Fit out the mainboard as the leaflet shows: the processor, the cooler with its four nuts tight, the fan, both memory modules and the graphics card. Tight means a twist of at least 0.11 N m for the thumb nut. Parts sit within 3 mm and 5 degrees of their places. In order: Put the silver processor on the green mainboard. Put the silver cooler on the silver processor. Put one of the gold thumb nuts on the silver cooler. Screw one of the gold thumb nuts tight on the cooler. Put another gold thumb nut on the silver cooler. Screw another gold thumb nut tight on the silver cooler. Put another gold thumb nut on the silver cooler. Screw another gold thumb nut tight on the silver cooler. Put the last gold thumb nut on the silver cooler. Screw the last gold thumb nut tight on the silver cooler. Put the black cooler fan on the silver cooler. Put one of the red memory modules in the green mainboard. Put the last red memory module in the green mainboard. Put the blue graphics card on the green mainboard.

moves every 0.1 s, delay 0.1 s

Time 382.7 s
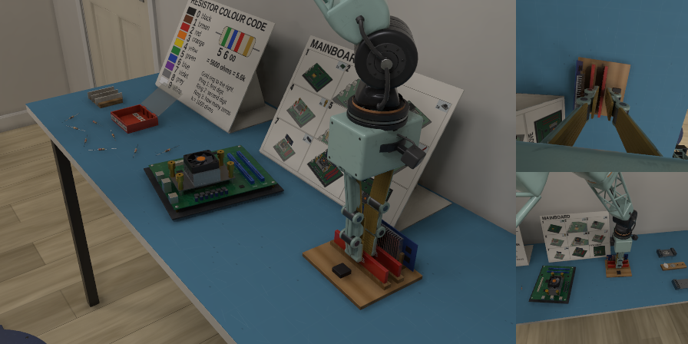C530 R545641434498600502415499448018e467470447

R500500500
hold
hold
hold
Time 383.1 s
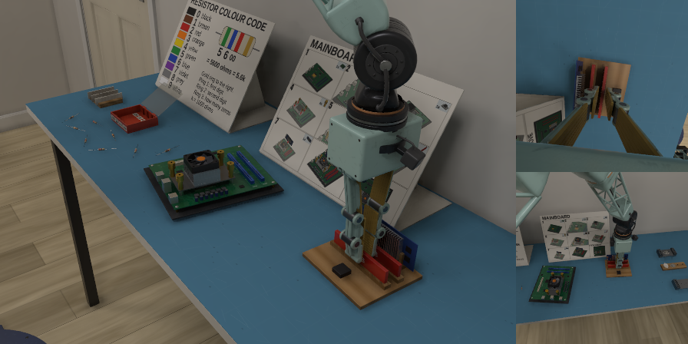C530 R545641434498600502415500448018e467471447

hold
hold
R500500500500500500482
hold
hold
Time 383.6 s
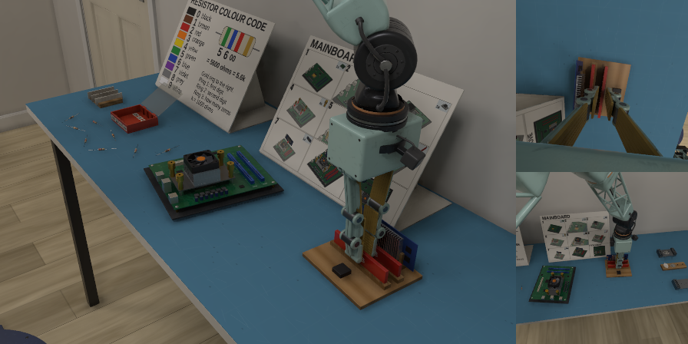C530 R545641434498600502415499448016e467471447

hold
hold
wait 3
R500498500
R500496499
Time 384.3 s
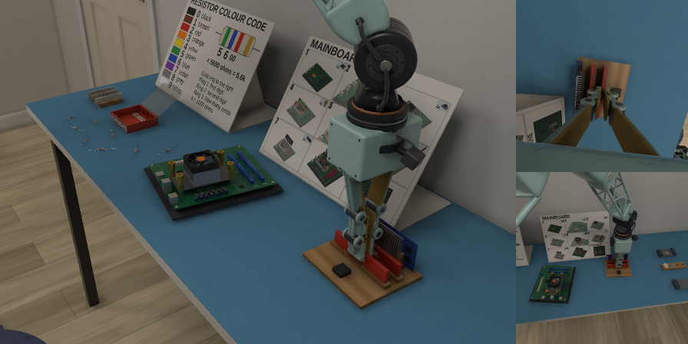C530 R545641434498600502415499448005e467471447

R499492499
R499490499
R500487500
R501485500
